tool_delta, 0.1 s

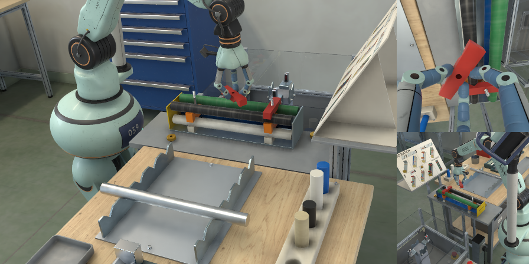R 42 613 1268, 2 100 5, 88 -4 47, 25, tips 0 -25 147, 15 11 145, -15 11 145. Base. Camera 1687, -5 50 86, 99 11 0

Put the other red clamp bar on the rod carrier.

R562481501503499540485t500510496i497493498m504494498 B500500500
